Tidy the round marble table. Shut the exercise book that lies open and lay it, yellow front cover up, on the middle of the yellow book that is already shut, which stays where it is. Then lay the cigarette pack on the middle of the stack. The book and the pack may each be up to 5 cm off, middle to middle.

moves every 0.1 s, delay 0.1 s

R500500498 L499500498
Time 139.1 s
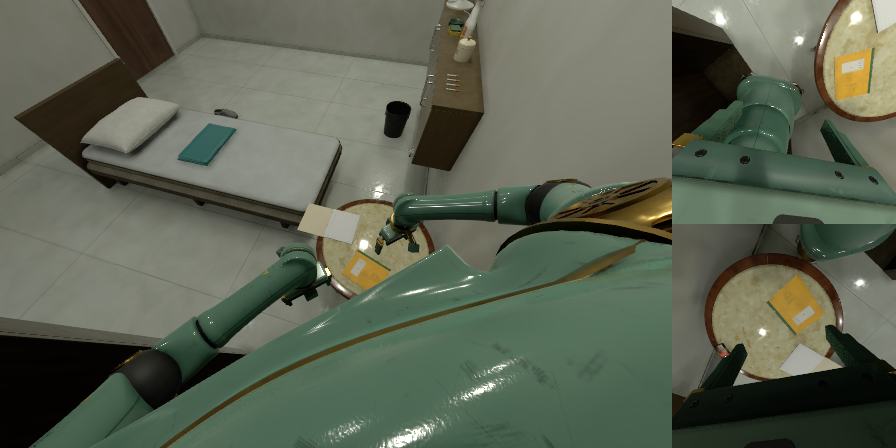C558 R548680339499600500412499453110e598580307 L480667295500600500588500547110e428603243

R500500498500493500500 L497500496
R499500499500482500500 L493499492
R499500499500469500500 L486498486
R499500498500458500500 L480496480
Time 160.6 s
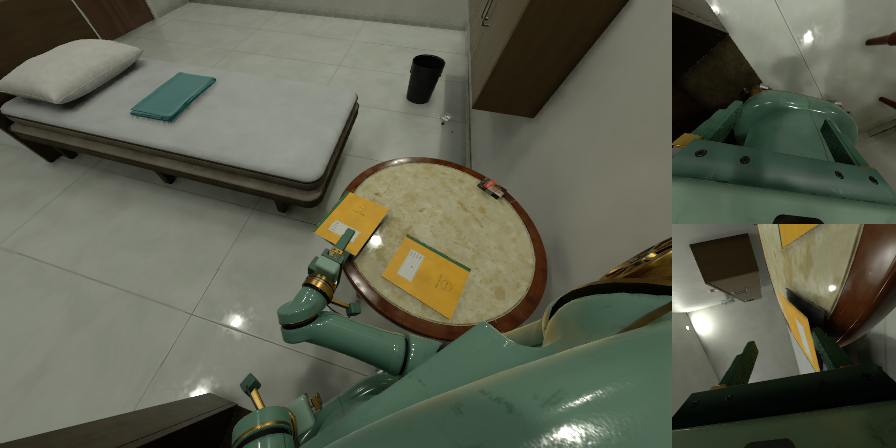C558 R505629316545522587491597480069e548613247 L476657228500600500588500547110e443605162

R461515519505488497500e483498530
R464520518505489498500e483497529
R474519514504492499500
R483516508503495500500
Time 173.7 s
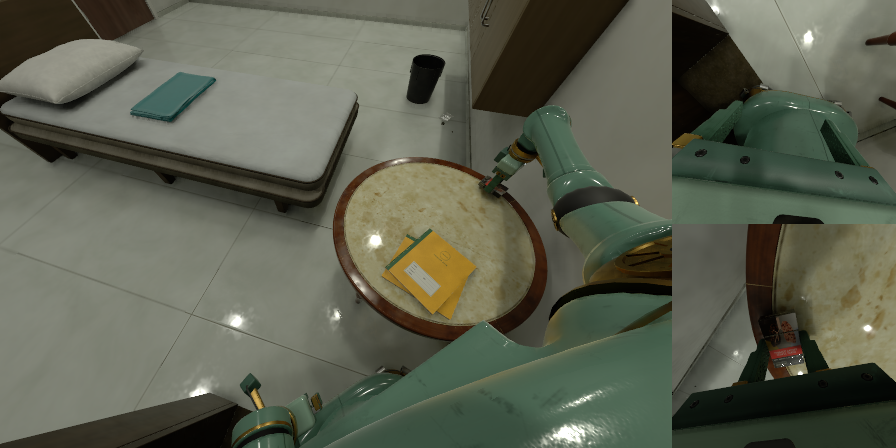C558 R625638371499600501421500439042e605577299 L476657227500600500588500547110e443605162

R472485482e502517480
R462491476500500501500
R456497473
R454499472
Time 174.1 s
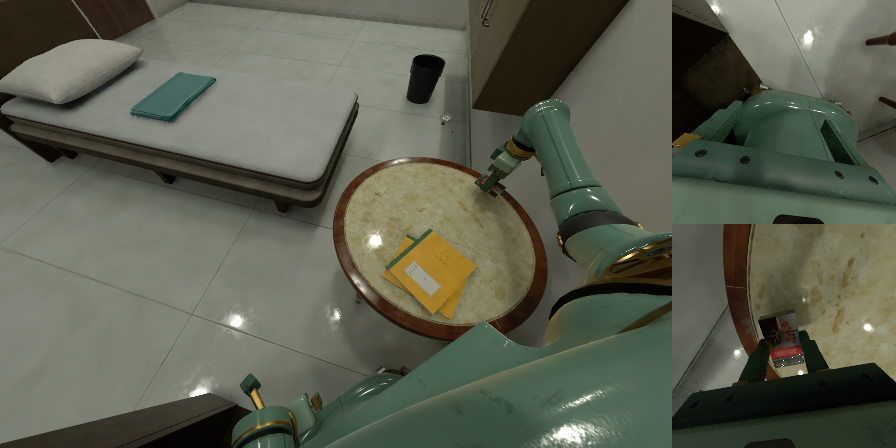C558 R612632363500600502421501439042e606585287 L476657227500600500588500547110e443605162

R453500471
R452500470e497513482
R454500469e497512483
R457501466e499509483
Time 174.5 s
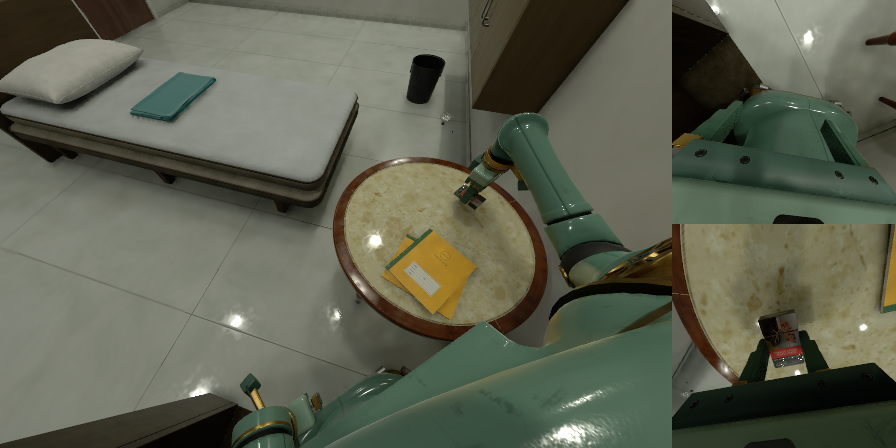C558 R592632351500600502421501439042e607590278 L476657227500600500588500547110e443605162

R462502462e502506480
R465502458e503505478
R467502456e503505477
R467503455e501505477
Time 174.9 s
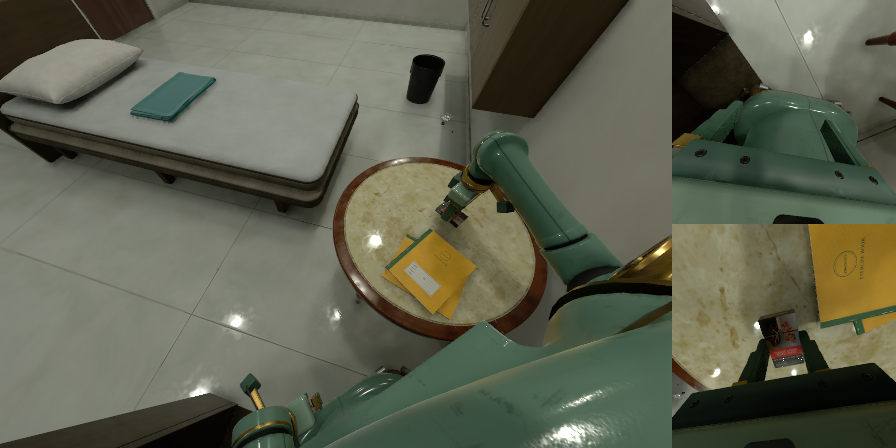C558 R577632335500600502421501439042e608592268 L476657227500600500588500547110e443605162

R468502455500499500500e500504479
R468502455e499504480
R470503456e498505483
R473502460e497505485
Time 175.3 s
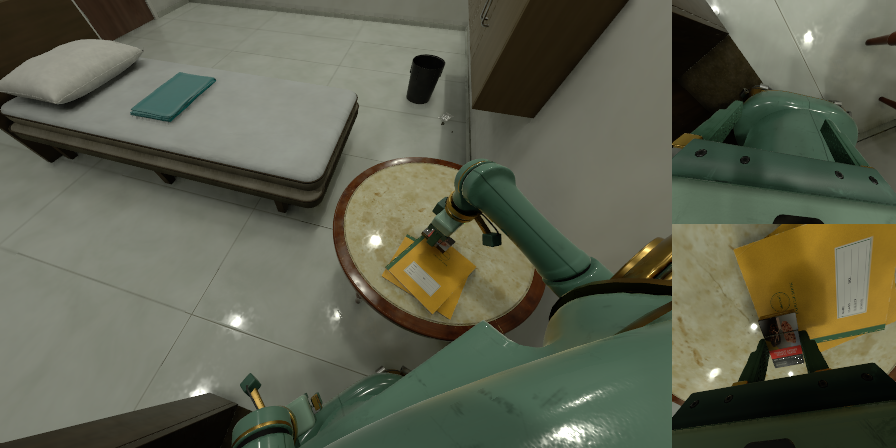C558 R563633316500600503421502438042e609594259 L476657228500600500588500547110e443605162

R479502470499500501500e496504490
R486501480e497502494
R493501490e498502497
R497500496e498502499
